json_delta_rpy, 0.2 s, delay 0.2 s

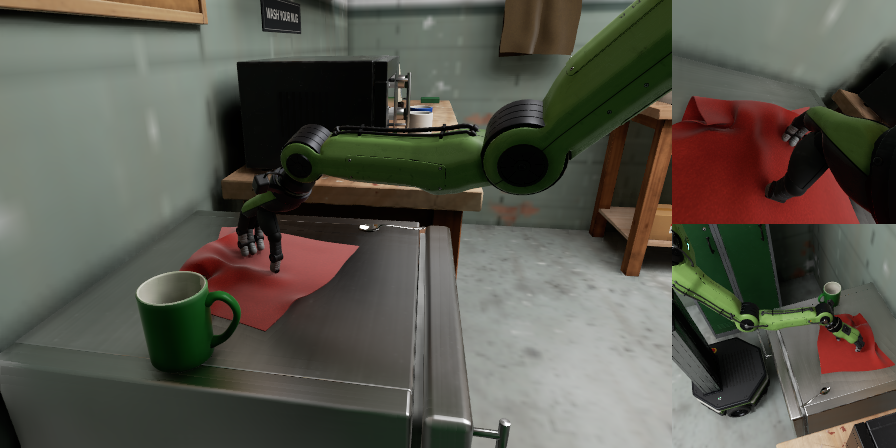R 651 -374 17, 6 7 -100, 79 -61 1, 69, tips 15 5 124, 21 89 125, 4 89 125, -13 90 122. Camera 389 282 354, 18 -91 -37, -98 -19 -2

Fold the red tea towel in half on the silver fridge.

{"arm": {"position": {"x": 0.1, "y": 0.1, "z": -2.4}, "grip": 0.73}}
